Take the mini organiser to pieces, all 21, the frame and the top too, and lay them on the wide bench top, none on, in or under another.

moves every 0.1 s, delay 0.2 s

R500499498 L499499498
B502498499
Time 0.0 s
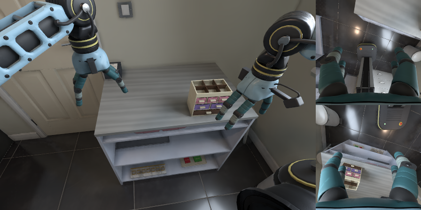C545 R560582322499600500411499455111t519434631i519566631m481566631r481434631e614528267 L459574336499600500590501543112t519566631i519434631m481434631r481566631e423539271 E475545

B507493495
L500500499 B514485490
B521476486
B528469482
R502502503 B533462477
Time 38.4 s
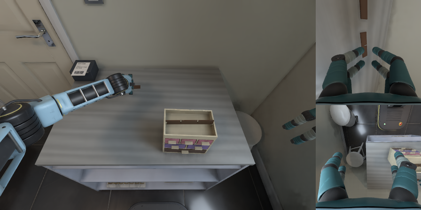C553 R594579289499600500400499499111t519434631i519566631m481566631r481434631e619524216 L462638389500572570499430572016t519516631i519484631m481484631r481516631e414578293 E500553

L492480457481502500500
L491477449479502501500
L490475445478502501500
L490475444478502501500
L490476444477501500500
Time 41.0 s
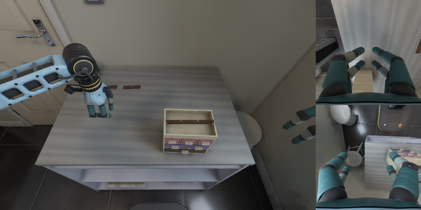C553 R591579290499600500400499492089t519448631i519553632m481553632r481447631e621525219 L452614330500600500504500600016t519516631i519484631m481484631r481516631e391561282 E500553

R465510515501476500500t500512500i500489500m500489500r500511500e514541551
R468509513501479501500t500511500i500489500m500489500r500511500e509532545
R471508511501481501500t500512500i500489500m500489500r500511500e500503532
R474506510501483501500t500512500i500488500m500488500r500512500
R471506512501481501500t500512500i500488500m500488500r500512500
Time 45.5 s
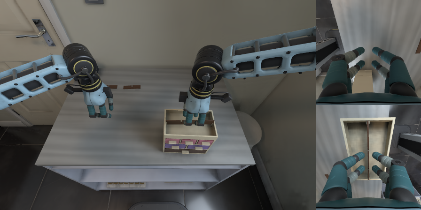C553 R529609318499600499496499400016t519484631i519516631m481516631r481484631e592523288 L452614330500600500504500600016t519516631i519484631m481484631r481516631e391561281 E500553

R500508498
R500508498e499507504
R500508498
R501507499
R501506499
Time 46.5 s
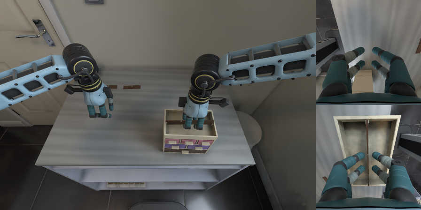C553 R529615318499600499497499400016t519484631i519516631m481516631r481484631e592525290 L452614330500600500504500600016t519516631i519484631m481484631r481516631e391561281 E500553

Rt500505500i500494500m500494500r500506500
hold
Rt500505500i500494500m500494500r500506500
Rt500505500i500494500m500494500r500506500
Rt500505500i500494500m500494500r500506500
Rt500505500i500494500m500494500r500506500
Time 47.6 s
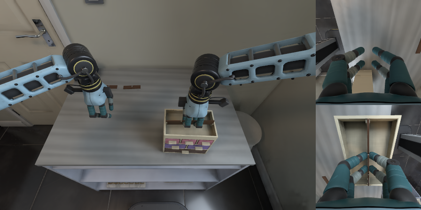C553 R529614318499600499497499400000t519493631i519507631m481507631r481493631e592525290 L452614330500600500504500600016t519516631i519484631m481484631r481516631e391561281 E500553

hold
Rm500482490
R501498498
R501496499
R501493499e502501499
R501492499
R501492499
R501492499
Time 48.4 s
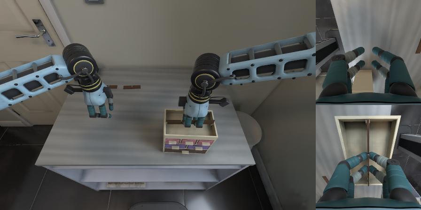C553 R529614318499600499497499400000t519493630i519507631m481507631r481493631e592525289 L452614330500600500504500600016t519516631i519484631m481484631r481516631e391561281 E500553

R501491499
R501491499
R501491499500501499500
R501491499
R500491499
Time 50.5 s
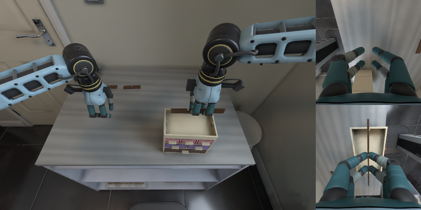C553 R532596318499600500496500400000t519493630i519507631m481507631r481493631e598520283 L452614330500600500504500600016t519516631i519484631m481484631r481516631e391561281 E500553

hold
hold
hold
R502499499
R509497502500501500500
R522493507500503500500
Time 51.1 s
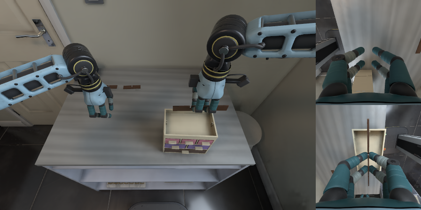C553 R533594318499600499497499400000t519493630i519507631m481507631r481493631e598519282 L452614330500600500504500600016t519516631i519484631m481484631r481516631e391561281 E500553

R541488512501505500500e520497479
R559483515501507500500e527495468
R575477514502509500500e531494459
R586474510502511499500e533497452
R592472504502512499500e532500447
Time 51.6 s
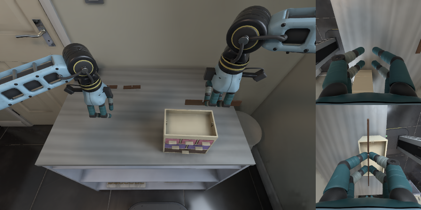C553 R549589323499600500491500400000t519493630i519507631m481507631r481493631e606519273 L452614330500600500504500600016t519516631i519484631m481484631r481516631e391561281 E500553

R593474495502512498500e530505445
R590478487502512498500e528510445
R582486480502510498500e525516448
R571494475501508498500e522522453
R556503474501504498500e519528460
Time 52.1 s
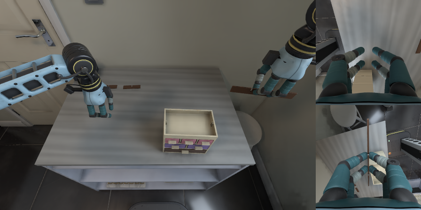C553 R583580322499600504476504403000t519493630i519507631m481507631r481493631e619521251 L452614330500600500504500600016t519516631i519484631m481484631r481516631e391561281 E500553

R540511475501500498500e516533468
R524517479501495498500
R510520483501491498500e511538486
R498520488501488498500e508538494
R489519493502486498500e506537502
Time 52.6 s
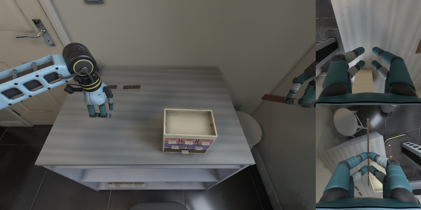C553 R599583314500600506474506403000t519493630i519507631m481507631r481493631e625532240 L452614330500600500504500600016t519516631i519484631m481484631r481516631e391561282 E500553

R483517497502485498500
R480513500501485499500
R480510501501486499500
R483506502501489500500
R488503501501492500500
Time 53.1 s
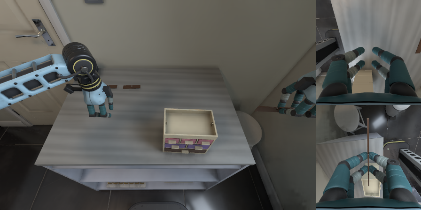C553 R595589313500600508493508401000t519493630i519507631m481507631r481493631e627544239 L452614330500600500504500600016t519516631i519484631m481484631r481516631e391561282 E500553

R493501500
hold
hold
hold
hold
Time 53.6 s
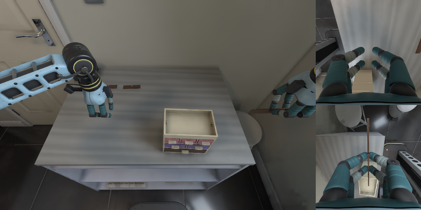C553 R591591313500600509501509400000t519493630i519507631m481507631r481493631e627549242 L452614330500600500504500600016t519516631i519484631m481484631r481516631e391561282 E500553

hold
hold
R499500498
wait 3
R498501502501500500500
R497504507502500500500
R495510516504500500500
R493516525507500500500t500510496i500482490
R489522536509500500500
R486527544512500500500
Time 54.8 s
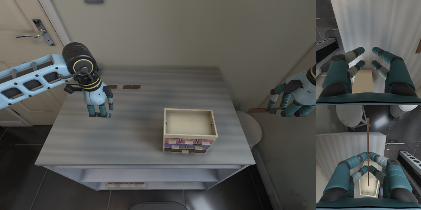C553 R590592315499599510501510401000t519493630i519507631m481507631r481493631e627553244 L452614330500600500504500600016t519516631i519484631m481484631r481516631e391561282 E500553

R484531550513500500500
R483533554514500499500
R483534556515500499500
R483535557516500499500
R483536557516500499500
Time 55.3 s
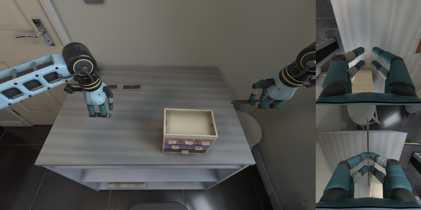C553 R586602332499597523501523403000t519493631i519507631m481507631r481493631e622568254 L452614330500600500504500600016t519516631i519484631m481484631r481516631e391561282 E500553

R483536557516500500500
R483536557516500500500
R483536557516500500500
R483535557516500499500
R483534557516500499500
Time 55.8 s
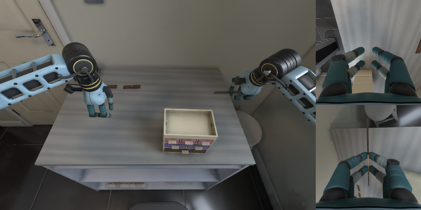C553 R580616355499591541501541409000t519493631i519506630m481507631r481493631e613580264 L452614330500600500504500600016t519516631i519484631m481484631r481516631e391561282 E500553

R483535556516500499500
R484535555516500499500
R485532550515500500500
R487528543514500500500
R490521533513500500500
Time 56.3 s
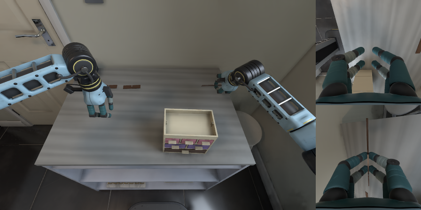C553 R574630378499582557501557418000t519493631i519506630m481507631r481493631e601588274 L452614330500600500504500600016t519516631i519484631m481484631r481516631e391561281 E500553

R492516523511501499500
R494512517
R495511514
R495512514502500500500
R494514513
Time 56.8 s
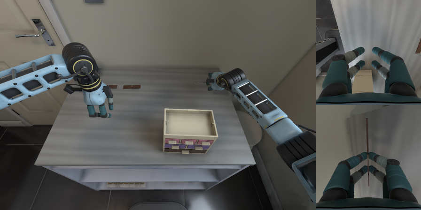C553 R570639391500573568501568427000t519493631i519506630m481507631r481493631e591592279 L452614330500600500504500600016t519516631i519484631m481484631r481516631e391560281 E500553

R495515512
R495515510
R495516509
R496516508
R497515508
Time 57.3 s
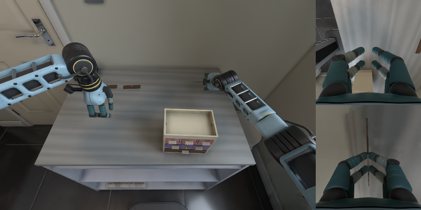C553 R568644397500572569501569428000t519493631i519506630m481507631r481493631e584591284 L452614330500600500504500600016t519516631i519484631m481484631r481516631e391560281 E500553

R497514506
R497509504
hold
hold
hold
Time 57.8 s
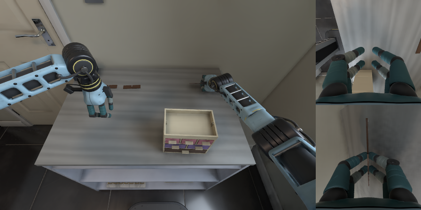C553 R567650400500572569501569428000t519493631i519506630m481507631r481493631e577590288 L452614330500600500504500600016t519516631i519484631m481484631r481516631e391560281 E500553

Rt500511494i500483491
hold
hold
hold
R501498498
hold
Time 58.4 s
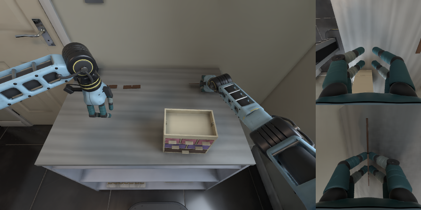C553 R567651401500572569501569428000t519493630i519506630m481507631r481494631e576590289 L452614330500600500504500600016t519516631i519484631m481484631r481516631e391560281 E500553

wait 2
R500497496t500508496i500487494m500486493r500514493
R500495495t500503499i500496498m500495498r500505498
R500493493t500499500i500501500m500501500r500499500
R500493493t500497500i500503500m500503500r500497500
R500493493t500495500i500505500m500505500r500495500
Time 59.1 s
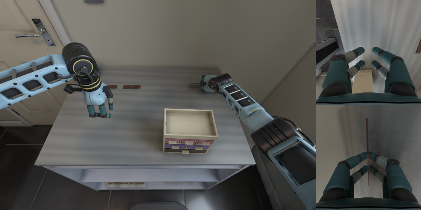C553 R567650400500572569501569428000t519493630i519506630m481507631r481493631e577590288 L452614330500600500504500600016t519516631i519484631m481484631r481516631e391560281 E500553

R500492493t500492500i500508500m500508500r500492500
R500491492t500494500
R500489489
R501485484m500502500r500498500
R500479479
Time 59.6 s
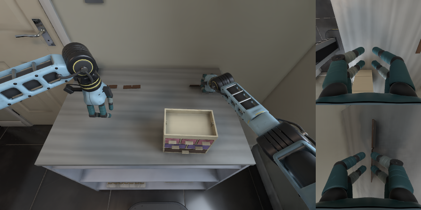C553 R567648398500572570501570428013t519485631i519514631m481514631r481486631e581591285 L452614330500600500504500600016t519516631i519484631m481484631r481516631e391561281 E500553

R499475475
R498472473t500500501
R497472475498500500500
R496471477496500500500
R494466477491500501500
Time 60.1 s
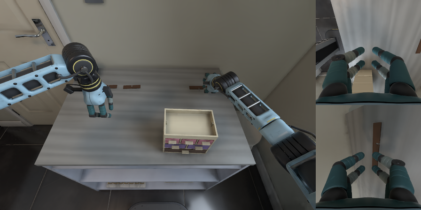C553 R566640391500572570501570428016t519484631i519516631m481516631r481484631e589593279 L452614330500600500504500600016t519516631i519484631m481484631r481516631e391561281 E500553

R492459475486501501500
R488450471482501501500
R486442467480501501500
R485438464479501501500
R484436462479501501500
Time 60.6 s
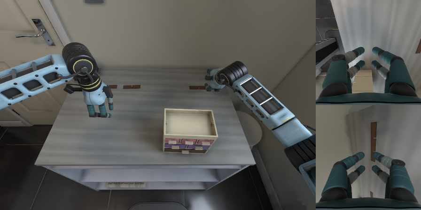C553 R564627382500579561500561421016t519484631i519516631m481516631r481484631e595590278 L452614330500600500504500600016t519516631i519484631m481484631r481516631e391561281 E500553

R482438459478501501500
R479442456479501501500
R475447452480501500500e496469520
R473453448482500500500e502464517
R470459444484500500500e507461513
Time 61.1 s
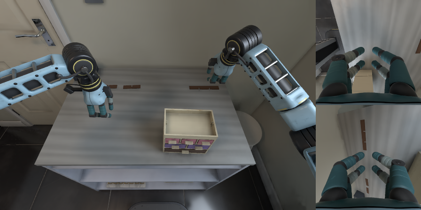C553 R558604367500592538497538408016t519484631i519516631m481516631r481484631e595581284 L452614330500600500504500600016t519516631i519484631m481484631r481516631e391561281 E500553

R468465441485500500500e507461511
R466469440485500500500e505462510
R465472439486500500500e502462509
R465474440486500500500e500461509
R466476441487500501500e498460508
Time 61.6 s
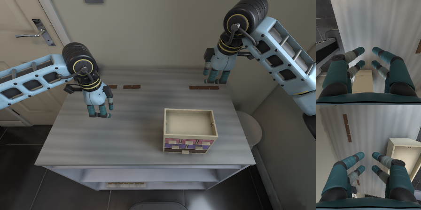C553 R546588346500598520497520402016t519484631i519516631m481516631r481484631e597568289 L452614330500600500504500600016t519516631i519484631m481484631r481516631e391561281 E500553

R469480446488500501500e497462507
R473482453489500501500e496465505
R479486463491500500500e496472504 Le501499501
R485490473493500500500
hold
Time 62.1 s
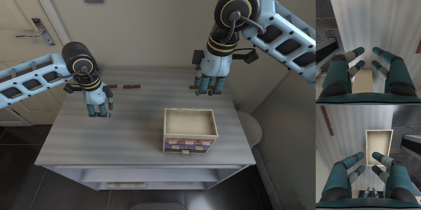C553 R533579324500600505497505400016t519484631i519516631m481516631r481484631e597553292 L452613330500600500504500600016t519516631i519484631m481484631r481516631e391560281 E500553

R496496492
hold
hold
hold
hold
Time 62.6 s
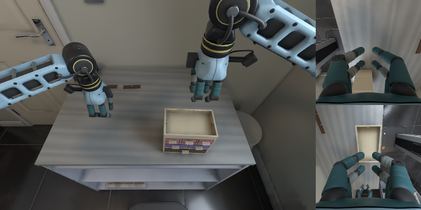C553 R529577318500600499497499400016t519484631i519516631m481516631r481484631e596549293 L452614330500600500504500600016t519516631i519484631m481484631r481516631e391560281 E500553

Rt500496501i500504501m500504501r500496501
R500500499t500476503i500524504m500524504r500476504
Rt500449498i500552498m500550498r500450498
Rt500437488i500567486m500567486r500433486
Rt500446480i500559478m500560478r500440478
Rt500466481i500538480
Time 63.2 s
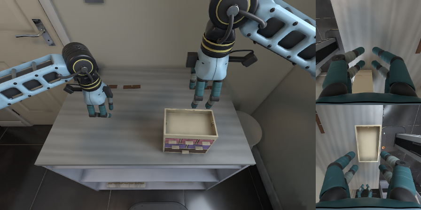C553 R529577318500600499497499400101t519440632i519557633m481556633r481444633e596549293 L452614330500600500504500600016t519516631i519484631m481484631r481516631e391560281 E500553

Rt500484488
hold
hold
R500501499 L500501499
R500507499e501504499 L500507499e501508501
R500515498e501513499 L500515499e501516501
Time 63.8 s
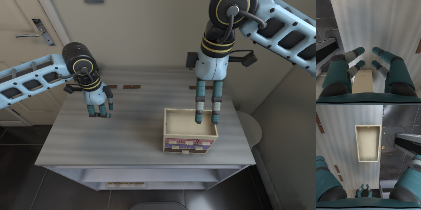C553 R529577318500600499497499400111t519406613i519595613m481594613r481406613e596549293 L452614330500600500504500600016t519516631i519484631m481484631r481516631e391560281 E500553

R501524498e501523499 L500524499e501525501
R501532499e501531499 L500532499e501531501
R501537499e501534499 L500537499e501534501
R500536499e501535500 L501536499e501535501
R500535499e500534500 L501535499e501534501
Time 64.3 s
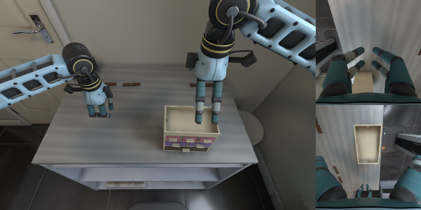C553 R530577317500600499497499400111t519406613i519595613m481594613r481406613e598548292 L453613329500600500504500600016t519516631i519484631m481484631r481516631e392560280 E500553

R500532499e500533500 L500532498e501533501
R500532499e500533500 L500532498e501533501
R501531499e500532500 L500530499e501532501
R501527499e499530500 L500527499e501531501
R501519499e499524501 L500519499e501524502
